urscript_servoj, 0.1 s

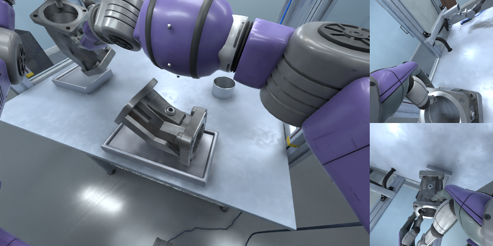R joints 124 -17 -87 68 -128 20 51, 504 420 258, 36 84 41, 1 44 -90, 96, tips 15 -12 123, 21 106 124, 4 105 125, -12 108 121. L joints 116 50 -28 68 22 -115 24, 550 528 260, -11 5 -99, -68 -74 3, 16, tips 13 -32 124, 17 -62 126, 3 -63 126, -13 -58 122. Torso joints 378. Camera 179 29 351, 60 21 -77, 33 -94 0
servoj([2.1603, -0.3041, -1.5151, 1.1905, -2.2417, 0.3539, 0.8834]) # right
rq_move(0) # right
set_thumb([0.015, -0.012, 0.123]) # right
set_index([0.021, 0.106, 0.124]) # right
set_middle([0.004, 0.105, 0.125]) # right
set_ring([-0.012, 0.108, 0.121]) # right
servoj([2.0222, 0.8670, -0.4852, 1.1904, 0.3896, -2.0049, 0.4201]) # left
rq_move(213) # left
set_thumb([0.013, -0.032, 0.124]) # left
set_index([0.017, -0.062, 0.126]) # left
set_middle([0.003, -0.063, 0.126]) # left
set_ring([-0.013, -0.058, 0.122]) # left
set_torso([0.378])

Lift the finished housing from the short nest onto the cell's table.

servoj([2.1207, -0.2938, -1.4559, 1.2787, -2.3606, 0.4030, 0.9533]) # right
set_middle([0.002, 0.106, 0.125]) # right
set_ring([-0.013, 0.088, 0.125]) # right
servoj([2.1069, 0.9637, -0.6218, 1.2826, 0.5429, -2.0408, 0.5034]) # left
rq_move(253) # left
set_thumb([0.019, -0.067, 0.107]) # left
set_index([0.020, -0.038, 0.116]) # left
set_middle([0.005, -0.051, 0.120]) # left
set_ring([-0.012, -0.052, 0.120]) # left
set_torso([0.376])
